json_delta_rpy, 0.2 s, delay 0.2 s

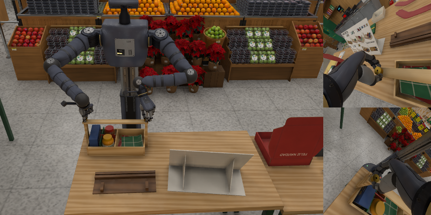R 454 -223 220, 0 0 -100, -99 -16 0, 20, tips 14 29 124, 23 64 125, 6 64 124, -10 40 64, -21 39 58. L 449 142 220, 0 0 -100, -84 -55 0, 19, tips 16 -30 124, 24 -64 125, 6 -65 124, -10 -40 63, -21 -39 57. Base. Camera 1832 193 1231, -83 3 -56, 1 100 2

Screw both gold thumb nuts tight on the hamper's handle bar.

{"right": {"position": {"x": 0.0, "y": 0.2, "z": -0.8}, "rotation": {"roll": 0.1, "pitch": 0.0, "yaw": -12.5}, "grip": 0.04, "thumb": {"thumb_x": 0.3, "thumb_y": 0.2, "thumb_z": 0.5}, "index": {"index_x": 0.2, "index_y": -1.3, "index_z": -0.1}, "middle": {"middle_x": 0.8, "middle_y": -0.6, "middle_z": 1.2}, "ring": {"ring_x": 0.1, "ring_y": 0.0, "ring_z": -1.6}, "little": {"little_x": -0.4, "little_y": -0.2, "little_z": -1.7}}, "left": {"position": {"x": -0.5, "y": 0.4, "z": -0.1}, "rotation": {"roll": -0.1, "pitch": 0.0, "yaw": -12.6}, "grip": 0.03, "thumb": {"thumb_x": -0.7, "thumb_y": 0.8, "thumb_z": 0.9}, "ring": {"ring_x": 0.1, "ring_y": 0.2, "ring_z": -2.6}, "little": {"little_x": -0.4, "little_y": 0.2, "little_z": -1.5}}}
